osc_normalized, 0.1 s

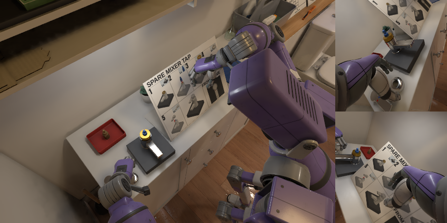R 447 -157 215, 0 0 -100, 99 14 0, 38, tips 15 20 125, 24 73 125, 6 73 126, -10 41 66. L 551 250 51, 0 0 -100, -56 83 0, 67, tips 15 -6 124, 24 -88 125, 6 -88 125, -10 -40 66. Camera 308 401 825, 27 -51 -82, -89 -45 -2

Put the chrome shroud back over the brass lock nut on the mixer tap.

[0.000, 0.000, 0.000, 0.000, 0.000, 0.000, 0.20, 0.000, 0.000, 0.000, 0.000, 0.000, 0.000, 0.000, 0.000, 0.000, 0.000, 0.000, 0.000, 0.003, 0.001, -0.020, 0.000, 0.000, 0.000, -0.40, 0.000, 0.000, 0.000, 0.000, 0.000, 0.000, 0.000, 0.000, 0.000, 0.000, 0.000, 0.000]
